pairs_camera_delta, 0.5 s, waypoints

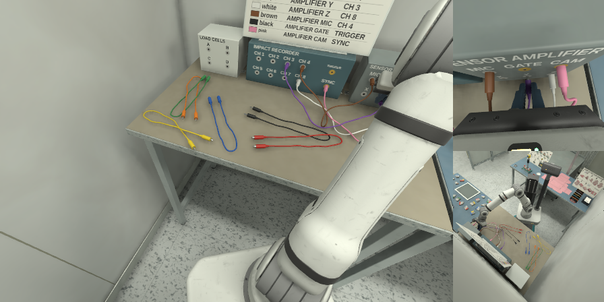R 513 -168 706, 19 21 96, 93 29 -24, 11. Base. Head -10 49. Camera 475, 0 -65 -76

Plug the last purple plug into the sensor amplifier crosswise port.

position x=+6 y=-10 z=+11 rotation rx=+0.5 ry=+0.4 rz=-0.3 grip=-11 | base forward=+0 left=+0 turn_left=+0.0
